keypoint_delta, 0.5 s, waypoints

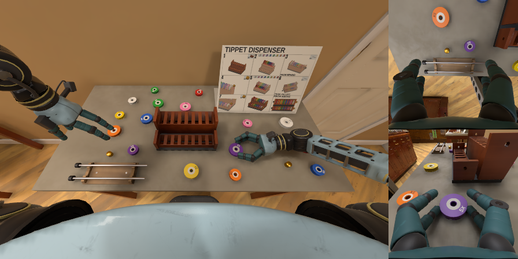R 195 513 226, -94 34 1, 1 0 100, 51, tips 19 -35 131, 19 32 131, -19 34 131, -19 -33 131. L -340 352 209, 0 100 0, 100 0 0, 112, tips 19 66 131, 19 -66 131, -19 -66 131, -19 66 131. Base. Head 0 58. Camera 543, 0 85 53, 100 0 0

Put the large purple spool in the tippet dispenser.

R500499500500502496500502505t500499500i500504500m500502500r500497500 L500500500 B500500500
